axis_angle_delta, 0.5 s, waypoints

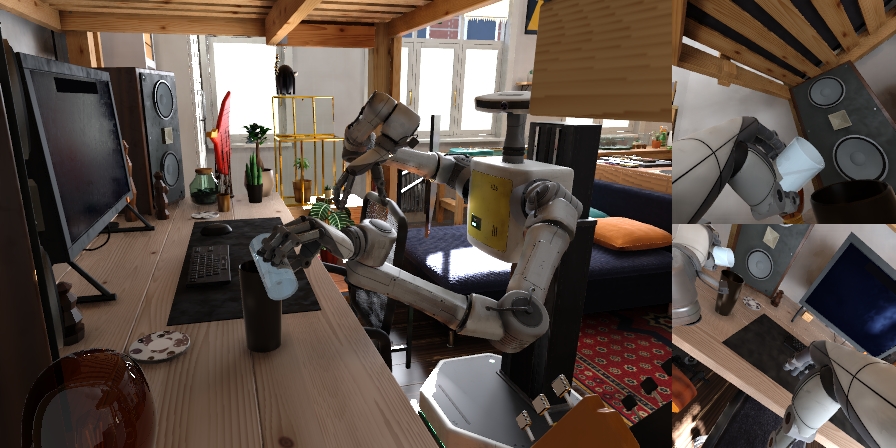R 553 99 194, 0 0 -100, 100 0 0, 104, tips 9 -10 133, 25 112 135, 7 113 135, -11 113 131. L 830 476 189, 85 28 -44, -28 -46 -84, 43, tips 14 -20 134, 25 -79 135, 7 -79 135, -11 -79 131. Camera 901 1210 456, -23 -94 -26, -97 24 0

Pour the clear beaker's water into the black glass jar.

right position: 0.0 0.0 0.0
left position: 0.0 0.0 0.2; rotation: 0.98 0.19 0.02 2.9; gripper: 2.8; thumb: 0.2 -2.5 -0.5; index: -0.1 1.4 -0.3; middle: -0.1 0.8 -0.2; ring: 0.0 0.3 -0.1
